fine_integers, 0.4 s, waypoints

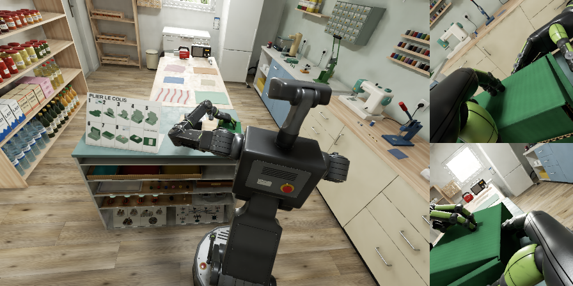R 458 134 915, 33 92 -22, 94 -31 11, 96, tips 15 -12 123, 21 106 124, 4 107 126, -13 107 122, -28 104 102. L 516 230 947, 10 -28 -95, -29 91 -30, 96, tips 10 24 117, 24 -92 126, 6 -94 125, -10 -41 61, -21 -40 55. Base. Camera -583 192 1701, 77 7 -63, 19 -97 12
45839,13400,91509,-15990,-12691,-13872,9600,1480,-1205,12304,2112,10562,12420,384,10657,12560,-1265,10694,12152,-2843,10408,10242,51557,22972,94745,-4692,30156,-4600,9600,1045,2448,11719,2384,-9209,12591,633,-9387,12469,-963,-4073,6077,-2088,-4049,5462,0,0,0

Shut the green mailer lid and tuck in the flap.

45895,13459,91484,-15978,-12708,-13866,9549,1485,-1214,12341,2137,10446,12410,385,10651,12565,-1264,10603,12142,-2877,10365,10283,51621,23096,92665,-4686,29759,-6905,9600,1053,2472,11715,2376,-9074,12633,629,-9163,12503,-982,-4075,6022,-2108,-4039,5456,-26,4,-5
